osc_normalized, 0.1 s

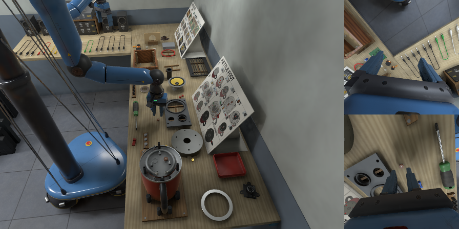R 347 -404 52, 0 0 -100, -61 79 1, 27. L 520 309 271, 0 0 -100, -16 99 0, 94. Base. Camera -156 -1038 841, 49 51 -70, 72 -69 0

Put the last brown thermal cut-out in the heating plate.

[0.000, 0.005, -0.073, 0.000, 0.000, 0.000, 0.42, 0.000, 0.000, 0.000, 0.000, 0.000, 0.000, -1.00, 0.000, 0.000, 0.000]
